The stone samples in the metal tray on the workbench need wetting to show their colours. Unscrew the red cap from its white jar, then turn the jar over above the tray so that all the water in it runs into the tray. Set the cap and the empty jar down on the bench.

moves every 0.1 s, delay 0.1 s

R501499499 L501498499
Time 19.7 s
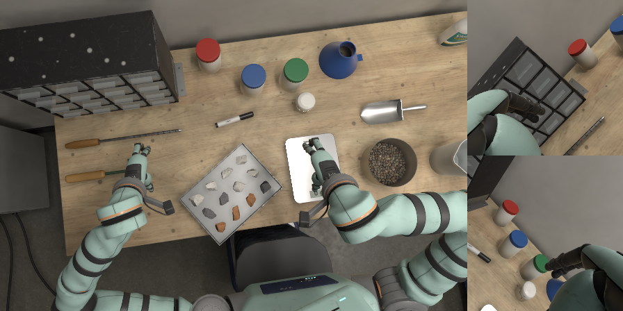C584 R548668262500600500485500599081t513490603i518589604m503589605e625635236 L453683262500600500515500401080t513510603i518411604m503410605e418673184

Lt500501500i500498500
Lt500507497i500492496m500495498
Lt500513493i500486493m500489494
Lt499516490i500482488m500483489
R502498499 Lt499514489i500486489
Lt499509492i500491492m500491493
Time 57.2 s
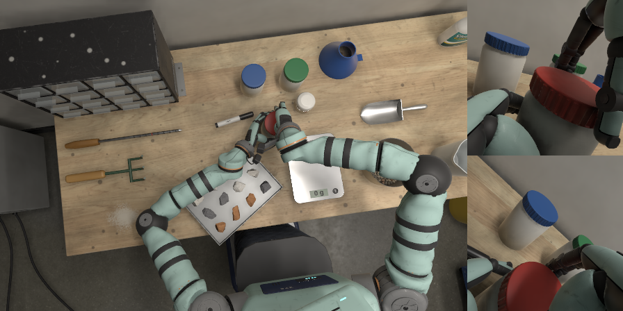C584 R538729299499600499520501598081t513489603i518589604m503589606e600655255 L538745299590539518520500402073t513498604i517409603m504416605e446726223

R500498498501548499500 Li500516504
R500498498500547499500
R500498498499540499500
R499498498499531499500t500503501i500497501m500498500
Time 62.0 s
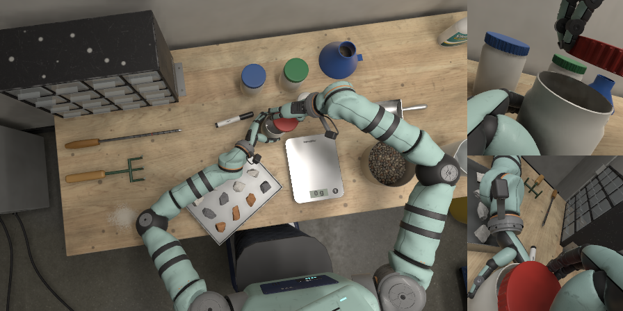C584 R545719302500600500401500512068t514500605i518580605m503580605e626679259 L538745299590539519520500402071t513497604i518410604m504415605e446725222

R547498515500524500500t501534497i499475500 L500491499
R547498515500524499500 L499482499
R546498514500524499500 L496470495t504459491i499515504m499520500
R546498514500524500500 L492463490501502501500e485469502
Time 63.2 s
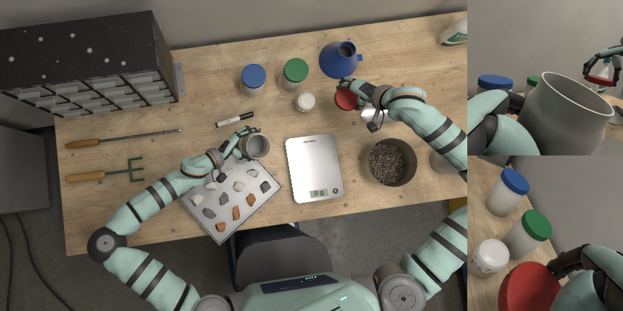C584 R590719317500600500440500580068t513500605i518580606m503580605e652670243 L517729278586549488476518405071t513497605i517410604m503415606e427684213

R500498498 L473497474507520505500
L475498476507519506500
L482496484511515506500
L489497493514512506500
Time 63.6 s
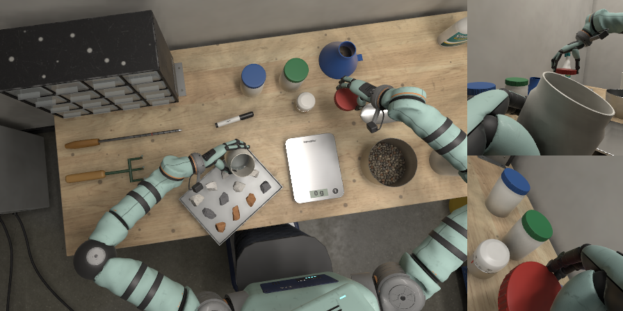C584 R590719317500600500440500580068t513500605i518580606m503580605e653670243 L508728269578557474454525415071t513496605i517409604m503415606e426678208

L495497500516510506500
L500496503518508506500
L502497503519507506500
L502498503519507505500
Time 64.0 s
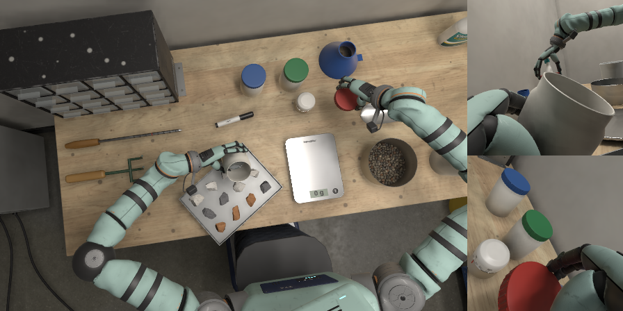C584 R590719317500600500440500580068t513500605i518580606m503580605e653670243 L506728270569570481440540431071t513496605i517409603m503415606e425677208

L501499502519506505500
L501500501519506505500
L502500500518506505500
L503500500518506505500
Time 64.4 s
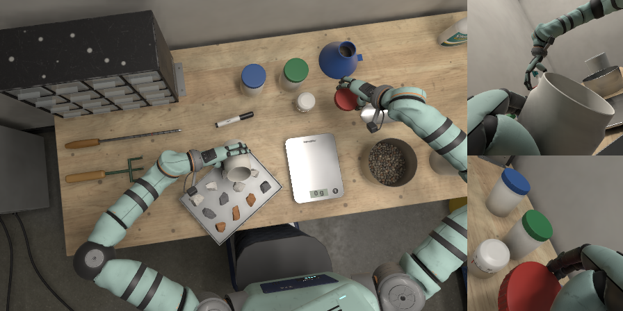C584 R590719317500600500440500580068t513500605i518580606m503580605e653670243 L506729271562578496430552451071t513496605i517409604m503415606e425679208

L503500499519507505500
L503500497519507506500
L503499496519506505500t502461491i500526505m501517499
L504498496519506505500
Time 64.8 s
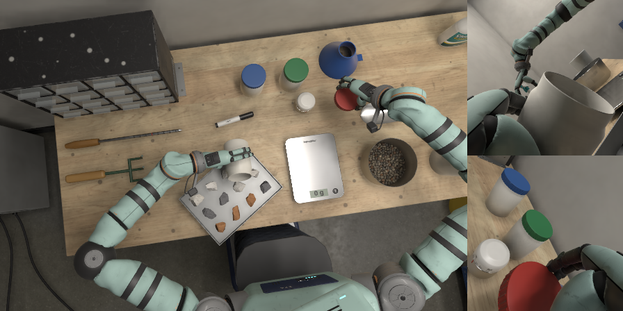C584 R590719317500600500440500580068t513500605i518580606m503580605e653670243 L507730272556582513422557474071t513496605i517410604m503415606e424681207

L504496495518506505500
L503494494518506505500
L503493493519507505500
L503492493519507505500
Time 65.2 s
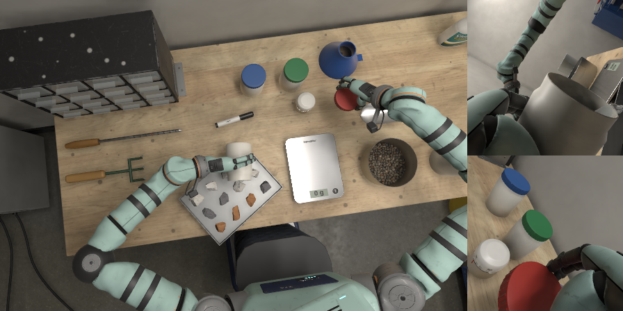C584 R590719317500600500440500580068t513500605i518580606m503580605e653670243 L509728271551580532416555498071t512498604i519412605m503416605e423682205

L504491492519507505500
L504491491519506506500
L502491490520506505500
L502490488522507505500
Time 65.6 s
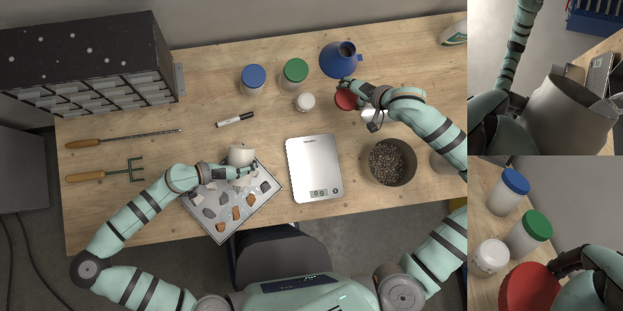C584 R590719317500600500440500580068t513500605i518580606m503580605e653670243 L510725268549572549413544522071t512498604i519413605m503417605e422682202

Rt503534497i498475499 L502491487523507504500
L501492487524506504500
L500493487524506504500
L500494486524506503500
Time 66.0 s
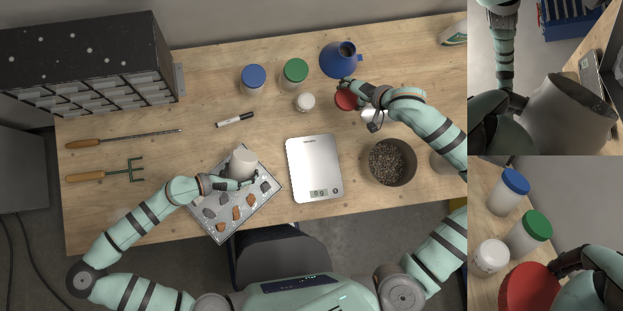C584 R590719317500600500440500580068t514499605i517580605m503580605e653670243 L510721263550554567414526543071t512498604i519413605m503417605e419684196

L499495486524506503500
L498496487524505502500
L498497490519504501500
L498498493513503501500
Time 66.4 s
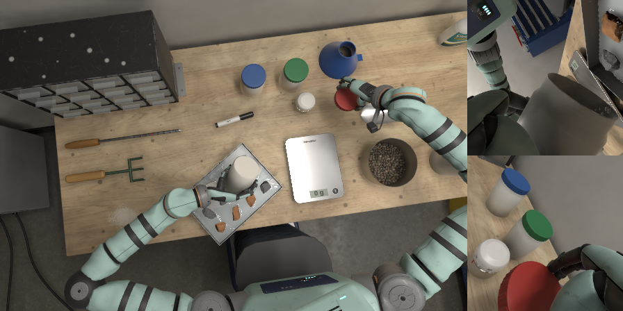C584 R590719317500600500440500580068t514499605i517580605m503580605e653670243 L510719258554530578417505556071t512498604i519413605m503417605e416688189

L499498496507502501500
Rt500534497
hold
hold
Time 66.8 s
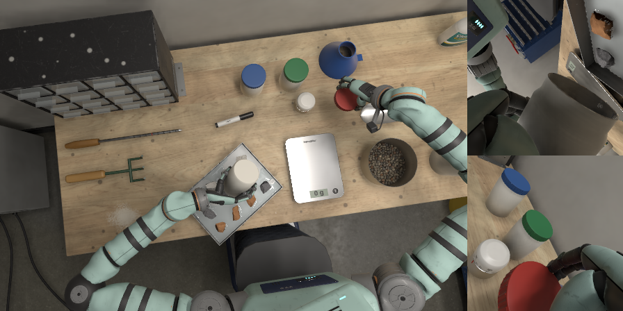C584 R590719317500600500440500580068t513499605i517580605m503580605e652670243 L509718257556524580418499558071t512498604i519413605m503417605e415690187

hold
hold
hold
hold
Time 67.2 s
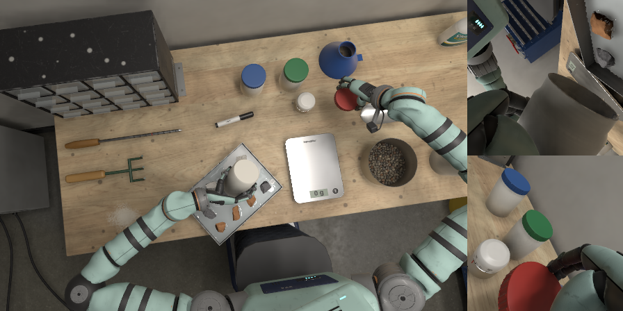C584 R590719317500600500440500580068t513499605i517580605m503580605e652670243 L509718257556524579418499558071t512498604i519413605m503417605e415690187

hold
hold
hold
hold
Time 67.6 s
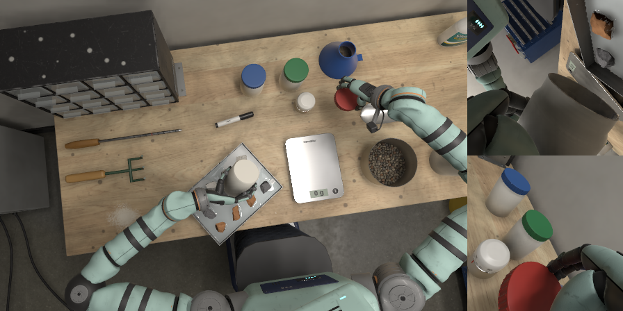C584 R590719317500600500440500580068t513499605i517580605m503580605e652670243 L509718257556524579418499558071t512498604i519413605m503417605e415690187

hold
hold
hold
hold
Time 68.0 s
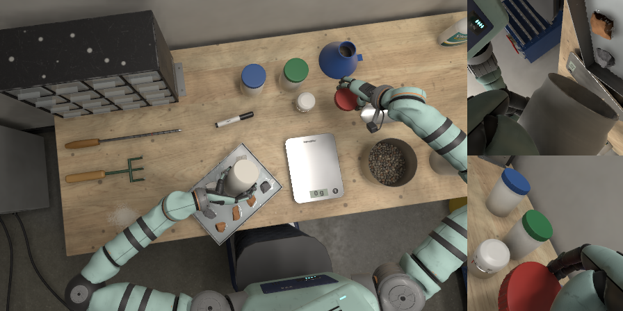C584 R590719317500600500440500580068t513499605i517580605m503580605e652670243 L509718257556524579418499558071t512498604i519413605m503417605e415690187

hold
L501499502494498499500
L502500505487497499500
L503501509479495498500
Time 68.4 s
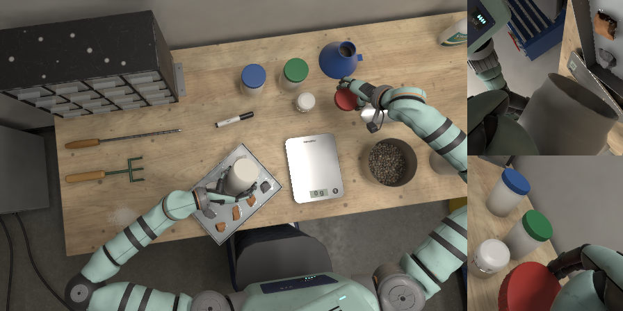C584 R590719317500600500440500580068t513499605i517580605m503580605e652670243 L510719258555528579417504556071t512498604i519413605m503417605e416690187

L503503513472493497500
L501505515469493496500
L500506515468492495500
L499507514468492494500e509490520
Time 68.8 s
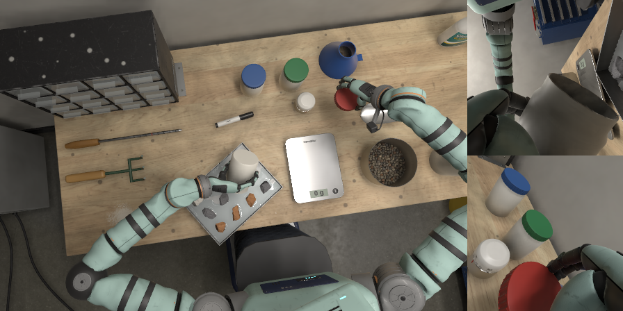C584 R590719317500600500440500580068t513499605i517580605m503580605e652670243 L510723265550560563413533538071t512498604i519413605m503417605e419684197

L498507513469491494500
L497507512470491493500
L496508510470490492500t505459491i498522503
L493507507471489491500
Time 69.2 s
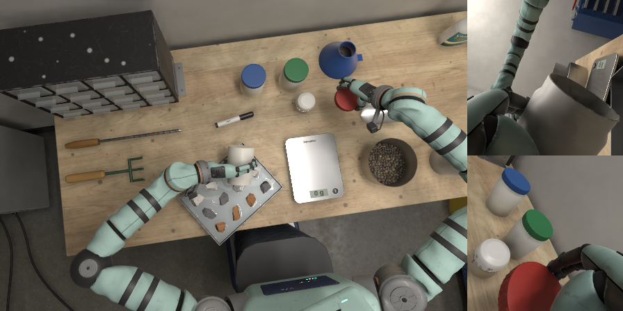C584 R590719317500600500440500580068t513499605i517580605m503580605e652669243 L509727269551577539415551510071t512498604i519413605m503417605e422682203

L489507503472488489500
L481504494476485486500
L473501486479482483500
L469499480481481481500
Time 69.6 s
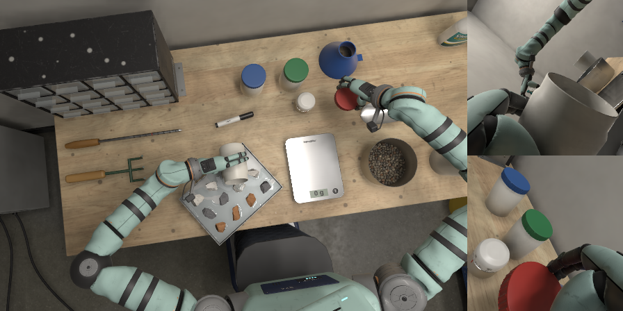C584 R590719317500600500440500580068t513499605i517580605m503580605e652670243 L503729269560578519428563470070t514498604i518415605m503417605e421683201

L468498478483480481500
L468498478483480481500t502459491m500516499
L468498478482480481500
L469498478482480480500
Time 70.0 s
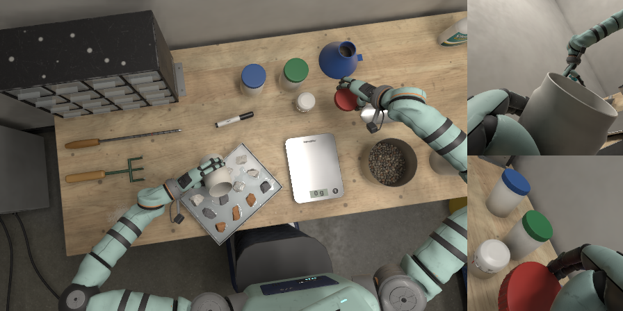C584 R590719317500600500440500580068t513499605i517580605m503580605e652670243 L487728258576561521467564431070t514498604i517414605m503417605e415684178

L469498478482481480500t501459491i500520503
L469499478482481480500
L470499477482480481500
L470498477482480481500
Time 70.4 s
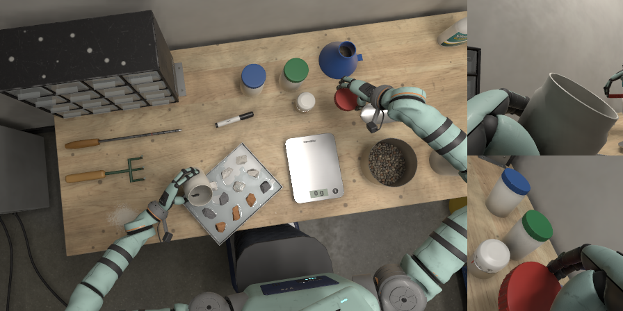C584 R590719317500600500440500580068t513499605i517580605m503580605e652670243 L475728250584546529504549413070t512498604i518414605m503416605e415677167

R501500499 L469498477482481481500
R501509499 L468501476485484484500e511481478
R500520499 L466505474488487487500
R500531500 L463507474491490489500
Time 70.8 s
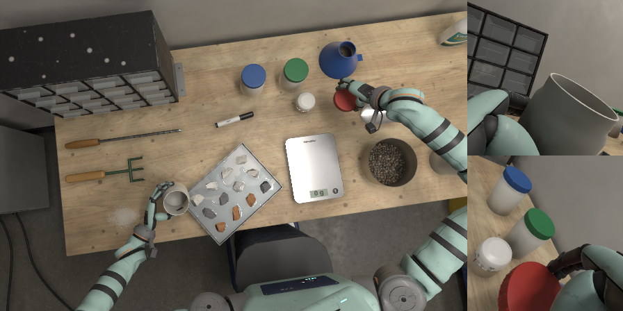C584 R590722317500600500440500580068t513499605i517580605m503580605e652671243 L460728241584533543538521410070t512498604i518414605m503416605e420666157

R500538500 L462509474492492491500
R500542499 L464511474493493492500
R501542499 L468513476493494493500
R501535499t500534497 L480519484495496496500
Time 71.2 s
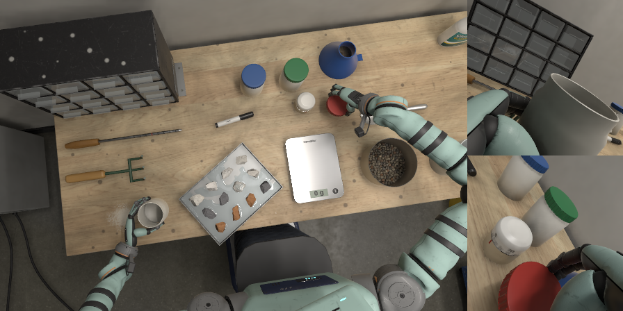C584 R589739317500600499440500580068t513500605i517580605m503580605e652677246 L444733230582527550551504414070t512498604i518414605m503416605e423661153

R501527499501500500500 L491523492498498498500
R500520499 L497521497
R500514499 L500517499
R501509499 L501511499
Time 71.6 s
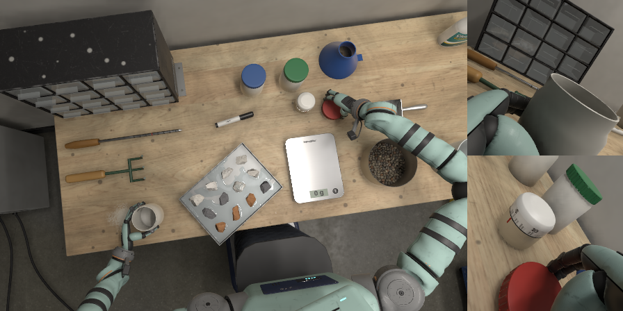C584 R589751317500600500440500580068t511500605i517580605m503580605e651684247 L439742227581526552554499416070t511498604i518414605m503416605e420666155

R501506499 L502506499
L502502499
Lt501460491i500520503
R501499499 L501500499
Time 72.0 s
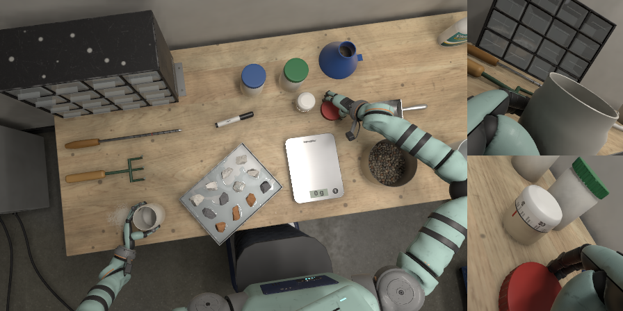C584 R590754317500600500440500580068t511500605i517580605m503580605e651685248 L440745227581526552554499416070t513498604i518414605m503416605e419669157

Rt503533497e498497501
hold
hold
Rt502526500i499481501m501491500 Lt499469496i500515503m500512500
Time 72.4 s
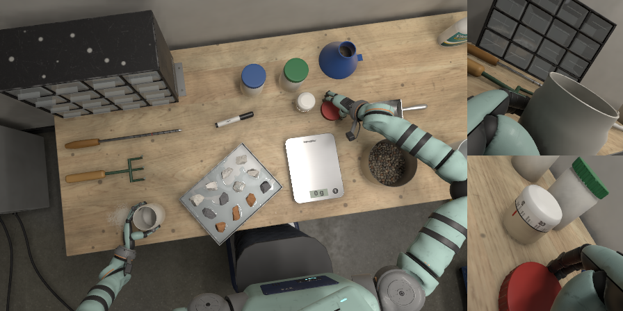C584 R590754317500600500440500580068t512499605i517580605m503580605e651684248 L440745227582526552554499416070t513498604i519414605m503416605e419669157

Rt500509501i500494501m500497500 Lt499489500i500505501m500504500
Rt499500500i500501500m500501500 Lt500501500i500499500m500499500
Rt500499500i500501500m500501500 Lm500499500
Rt500499500i500502500m500502500 Lt499501500i500499500m500498500
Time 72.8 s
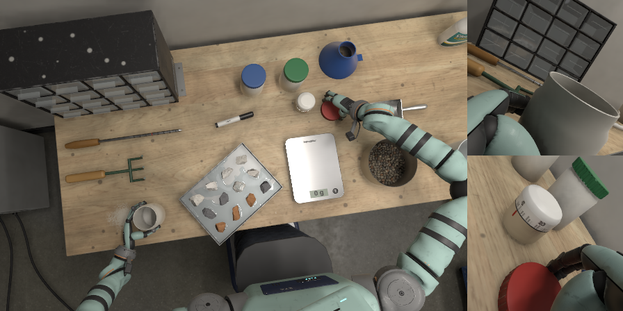C584 R590754317500600500440500580071t511497604i517581605m503581605e651684248 L440745227581526552554499416074t514500604i519411604m504415605e419669157

Rt500499500i500502500m500502500 Lt499502500i499500500m500498500
Rt500496500i500503500m500506500 Lt499506500i499497499m500495500
Rt501493499i500506499m500508500 Lt499515497i499492495m500490497
Rt501495499 Lt499518494i499486490m500486493
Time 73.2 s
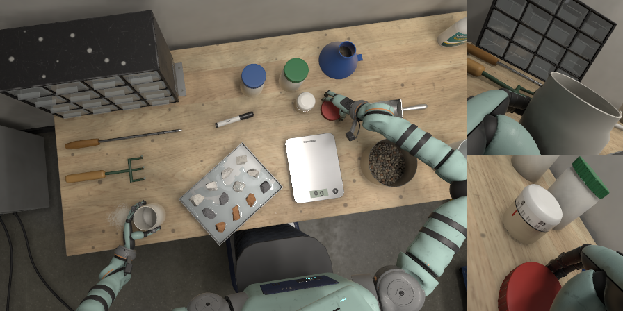C584 R590754317500600500440500580081t511492604i518586605m503587605e651684248 L440745227581526552554499416080t513508604i518407602m504409604e419669157

Rm501503500 Lt500515493i499485489m500483489
Lt501510493m500489492
Lt499505496i500496497m500495497
Lt499502498i500502501m500501501
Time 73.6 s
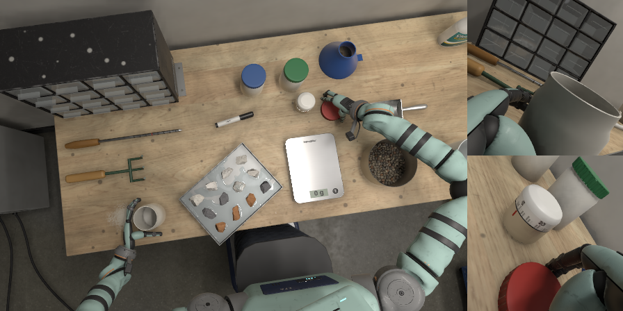C584 R590754317500600500440500580081t512490603i518589604m504590605e651684248 L440745227581526552554499416080t514523597i517393592m504394595e419669157

Li500504503m500503502
Li500504503
hold
hold
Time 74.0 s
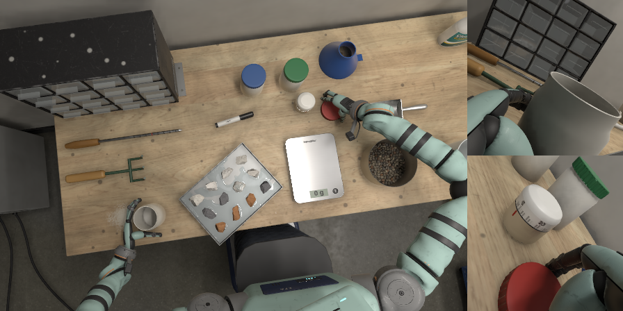C584 R590754317500600500440500580081t512490603i518589604m504590605e651684248 L440745227581526552554499416080t512524595i517397596m504397597e419669157

hold
hold
hold
hold
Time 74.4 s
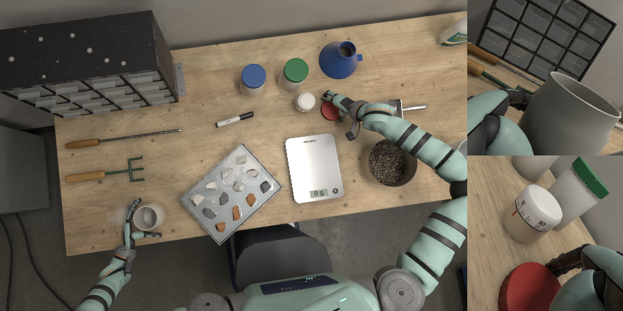C584 R590754317500600500440500580081t512490603i518589604m504590605e651684248 L440745227581526552554499416080t512524595i517397596m504397597e419669157

hold
hold
hold
hold
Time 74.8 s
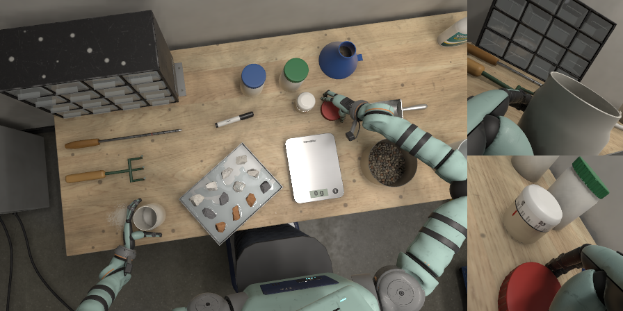C584 R590754317500600500440500580081t512490603i518589604m504590605e651684248 L440745227581526552554499416080t512524595i517397596m504397597e419669157

hold
hold
hold
hold
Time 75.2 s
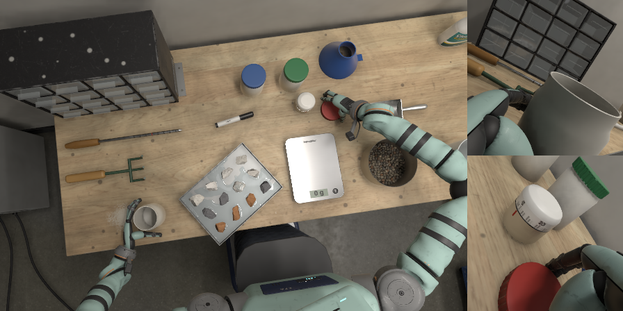C584 R590754317500600500440500580081t512490603i518589604m504590605e651684248 L440745227581526552554499416080t512524595i517397596m504397597e419669157

hold
hold
hold
hold
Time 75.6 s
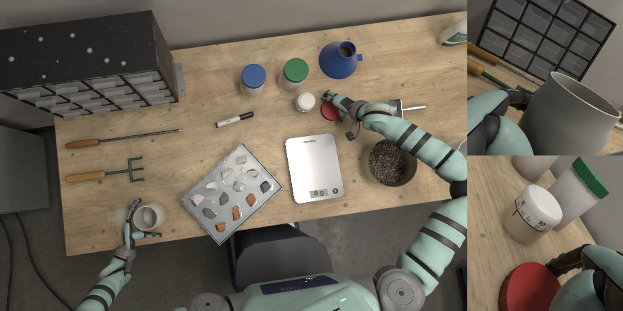C584 R590754317500600500440500580081t512490603i518589604m504590605e651684248 L440745227581526552554499416080t512524595i517397596m504397597e419669157

hold
hold
hold
hold
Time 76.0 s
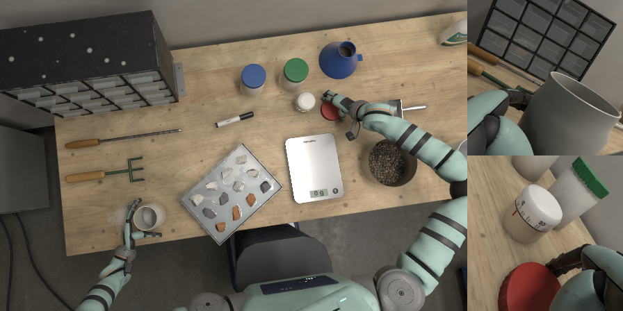C584 R590754317500600500440500580081t512490603i518589604m504590605e651684248 L440745227581526552554499416080t512524595i517397596m504397597e419669157

hold
hold
hold
hold
